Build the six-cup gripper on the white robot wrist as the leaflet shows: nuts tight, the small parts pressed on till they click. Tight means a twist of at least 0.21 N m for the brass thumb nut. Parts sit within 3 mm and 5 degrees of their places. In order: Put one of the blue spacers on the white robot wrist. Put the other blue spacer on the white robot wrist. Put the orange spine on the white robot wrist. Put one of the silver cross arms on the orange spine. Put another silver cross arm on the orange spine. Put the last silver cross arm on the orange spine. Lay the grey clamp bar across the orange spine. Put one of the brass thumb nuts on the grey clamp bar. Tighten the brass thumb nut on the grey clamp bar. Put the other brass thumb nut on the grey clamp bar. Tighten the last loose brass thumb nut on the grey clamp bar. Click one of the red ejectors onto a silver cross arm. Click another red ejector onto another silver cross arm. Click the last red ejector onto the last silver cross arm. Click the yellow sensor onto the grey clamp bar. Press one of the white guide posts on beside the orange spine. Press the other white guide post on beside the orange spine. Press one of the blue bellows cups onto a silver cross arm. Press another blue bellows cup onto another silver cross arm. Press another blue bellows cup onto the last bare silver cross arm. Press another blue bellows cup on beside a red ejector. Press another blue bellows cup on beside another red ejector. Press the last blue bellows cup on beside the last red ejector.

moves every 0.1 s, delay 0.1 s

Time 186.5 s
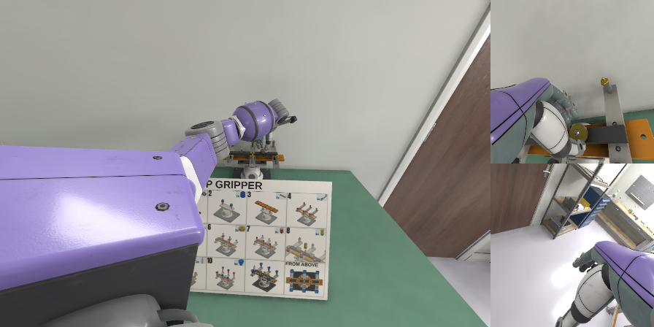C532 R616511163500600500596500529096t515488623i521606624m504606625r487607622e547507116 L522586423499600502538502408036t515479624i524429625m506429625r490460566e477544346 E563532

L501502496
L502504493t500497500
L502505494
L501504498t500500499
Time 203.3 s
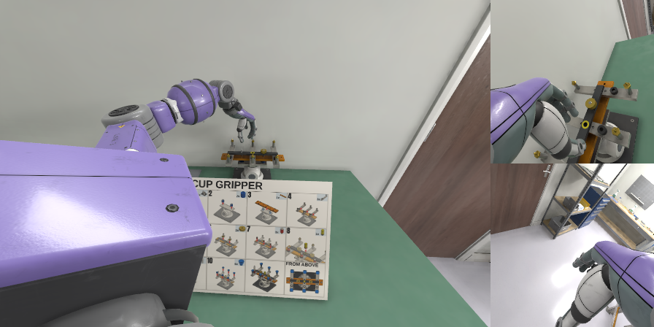C532 R616511163500600500596500529096t515488623i521606624m504606625r487607622e548507116 L500570412501600502432502427036t515479624i524427625m506428625r490460566e439533338 E563532

L454518481499480500500
L453517484499480499500
L452517488499481500500e474488474
L452517492499481500500e479491477
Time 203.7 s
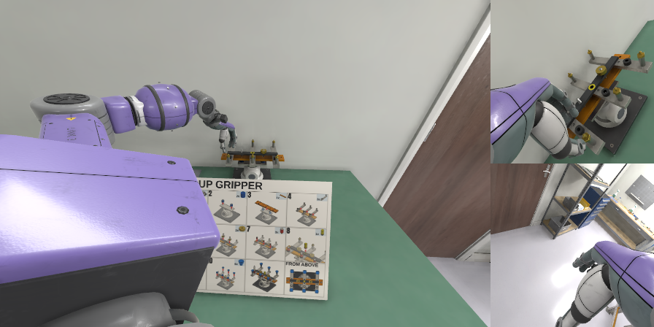C532 R616511163500600500596500529096t515488623i521606624m504606625r487607622e548507116 L480577404501600502455502411036t515479624i524427625m506428625r490460566e422525325 E563532

L452518495500481500500e483492480
L452518496500480500500e486492482
L453518498499481501500e490495486
L453518500499481501500
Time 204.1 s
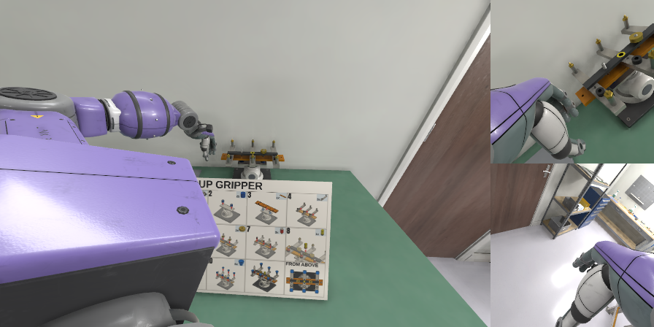C532 R616511163500600500596500529096t515488623i521606624m504606625r487607622e548507116 L461584402501600502482502402036t515479624i524427625m506428625r490460566e415522317 E563532

L452519503500480501500
L451519504500480500500
L452518504500481500500
L451519503500481501500
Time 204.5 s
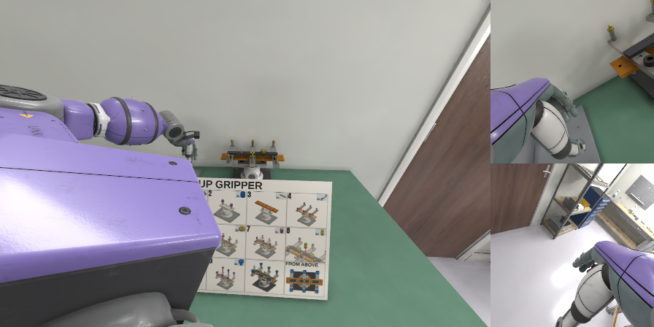C532 R616511163500600500596500529096t515488623i521606624m504606625r487607622e548507116 L440592403500600501510501400036t515479624i524427625m506428625r490460566e412521313 E563532

L451518502501480501500e497507499
L450518502501480501500
L451517503500481500500
L451518504500481500500
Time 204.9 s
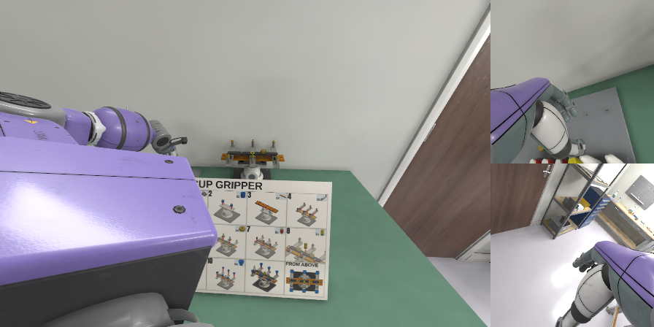C532 R616511163500600500596500529096t515488623i521606624m504606625r487607622e548507116 L420600404499600502537502407036t515479624i524427625m506428625r490460566e411523312 E563532

L451517504500480501500
L452516503500481501500
L453516503501481501500
L457515503501483501500
